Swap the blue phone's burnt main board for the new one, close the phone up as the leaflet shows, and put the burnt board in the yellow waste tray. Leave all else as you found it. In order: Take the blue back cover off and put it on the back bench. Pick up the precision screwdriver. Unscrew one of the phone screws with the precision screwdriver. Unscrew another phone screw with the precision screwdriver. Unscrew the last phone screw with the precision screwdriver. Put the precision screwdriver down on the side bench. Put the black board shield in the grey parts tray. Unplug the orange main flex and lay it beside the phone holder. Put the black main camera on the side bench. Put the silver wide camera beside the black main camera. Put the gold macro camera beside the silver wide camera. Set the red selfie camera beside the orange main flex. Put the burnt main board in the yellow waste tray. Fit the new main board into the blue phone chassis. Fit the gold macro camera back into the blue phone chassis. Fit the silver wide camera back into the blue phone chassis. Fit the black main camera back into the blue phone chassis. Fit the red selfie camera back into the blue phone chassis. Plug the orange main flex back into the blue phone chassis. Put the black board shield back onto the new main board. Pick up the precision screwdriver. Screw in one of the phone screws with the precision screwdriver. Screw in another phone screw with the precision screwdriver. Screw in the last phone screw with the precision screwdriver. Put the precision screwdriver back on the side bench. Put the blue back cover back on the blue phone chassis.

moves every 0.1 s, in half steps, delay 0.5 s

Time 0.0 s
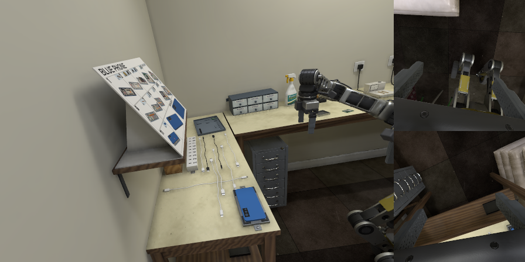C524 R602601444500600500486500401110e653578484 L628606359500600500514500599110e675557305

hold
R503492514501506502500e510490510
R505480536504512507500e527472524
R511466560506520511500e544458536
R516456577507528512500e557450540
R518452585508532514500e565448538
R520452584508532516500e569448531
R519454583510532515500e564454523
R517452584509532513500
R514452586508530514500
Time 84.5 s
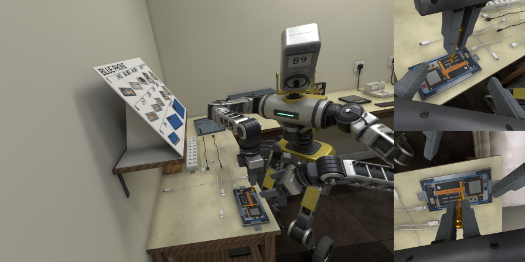C524 R530624389500600500508500400010e510573458 L542626385437562546558499581103e647609353

R502508499 L513524486494492489500
R500504500 L508514494497496495500
hold
hold
hold
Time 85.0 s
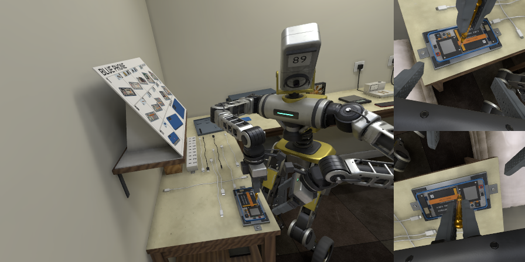C524 R531629387500600500504500400010e511575456 L548636378444577530548500588108e650606353

R500500500
R500502500
R501502502
R501502502
R500502500
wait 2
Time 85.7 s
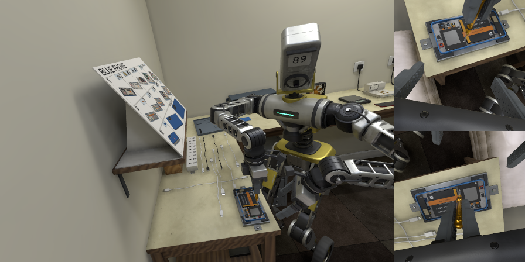C524 R531630387500600500504500400010e511576456 L549638377445579528546500589108e650606353

R500502500
hold
R500502500
R500502500
hold
R498502501
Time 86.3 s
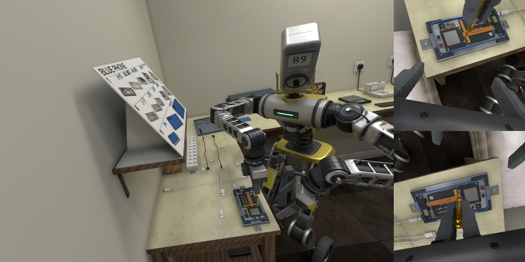C524 R532630387500600500504500400010e511576456 L549638377445579528546500589108e650606353

hold
hold
R500500500
hold
hold
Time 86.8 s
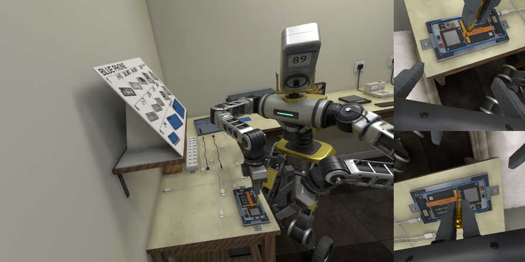C524 R531631387500600500504500400010e511576456 L549638377445579528546500589108e650606353

hold
hold
hold
hold
R502500499
hold
hold
hold
hold
R500502500
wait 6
R500504500
R500504500500498500500
R500504500500484500500
R500504500500470500500
R500504500500464500500
R500504500500464500500
R500504500502464499500
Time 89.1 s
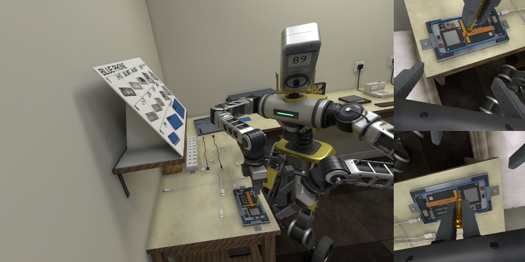C524 R532631387500600500504500400010e511576456 L549638377445579528546500589108e650606353

R500504500502464499500
R501504502500464500500
R501504502500462500500
R498504501500462500500
R498504501502464499500
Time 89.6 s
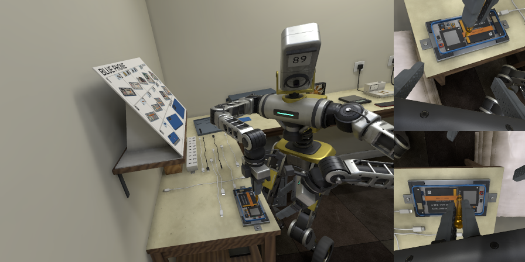C524 R532631387500600500532500405010e511577456 L549638377445579528546500589108e650606353

R498506501502464499500
R500506500500464500500
R500506500500464500500
R500504500500462500500
R500504500500462500500
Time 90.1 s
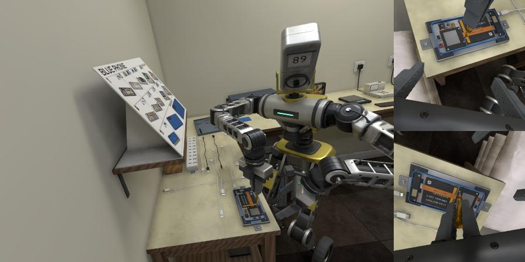C524 R532631387500600500563500422010e511578456 L549638377445579528546500589108e650606353

R500504500500464500500
R500504500500464500500
R500506500500464500500
R498506501500464500500
R498506501502466499500
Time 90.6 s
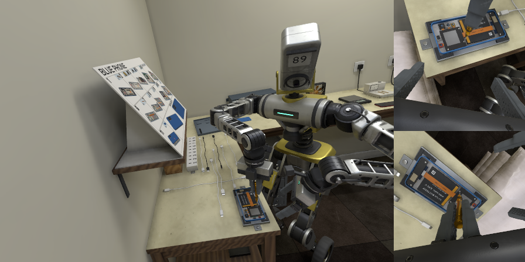C524 R531631387500600500586500448010e511578456 L549638377445579528546500589108e650606353

R498506501502478499500
hold
hold
R500500500
R500494500500502500500
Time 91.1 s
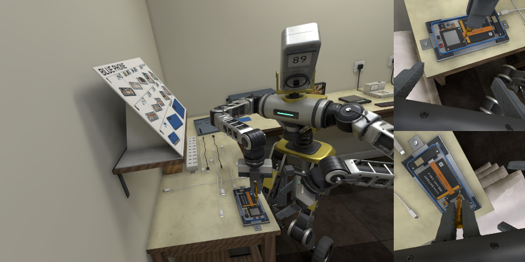C524 R531631387500600500598500483010e511579456 L549638377445579528546500589108e650606353

R500494500500516500500
R500496500500530500500
R500500500500534500500
R500500500500536500500
R500500500500536500500
R500500500500536500500
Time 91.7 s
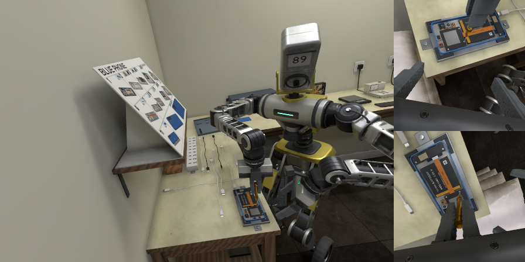C524 R531630387500600500599500484010e511578456 L549638377445579528546500589108e650606353

R500500500500536500500
R500500500500534500500
R500500500500534500500
R500500500500536500500
R500500500500536500500
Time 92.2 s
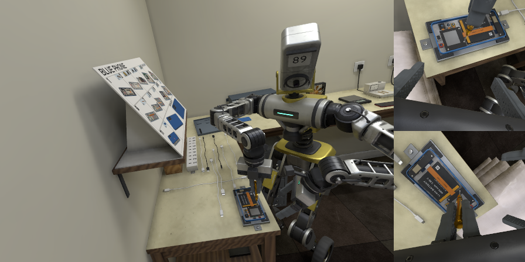C524 R531630387500600500588500452010e511578456 L549638377445579528546500589108e650606353

R500500500500536500500
R502500499500536500500
R502500499500536500500
R500500500500534500500
R500500500500534500500
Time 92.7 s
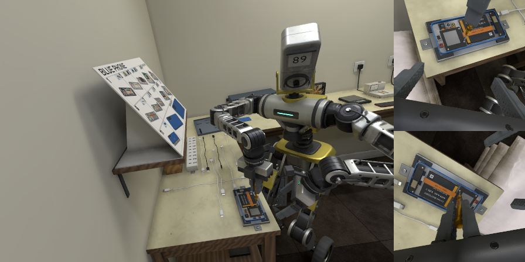C524 R531630387500600500566500425010e511577456 L549638377445579528546500589108e650606353

R500500500500536500500
R502500499500536500500
R500500500500536500500
R500500500500532500500
R500500500500520500500
